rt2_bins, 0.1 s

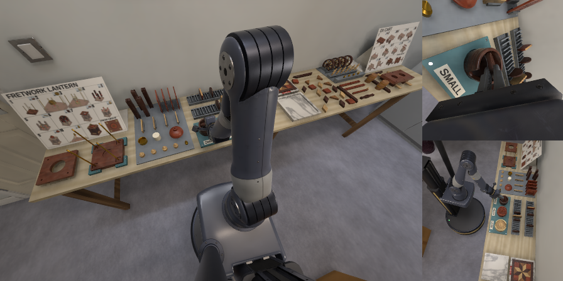R 487 62 890, 76 9 -64, 64 8 77, 8. Base. Head -12 57. Camera 9 140 1486, 53 -11 -84, -20 -98 0

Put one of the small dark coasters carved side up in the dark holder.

0 128 128 125 128 128 128 255 128 128 128 128 128
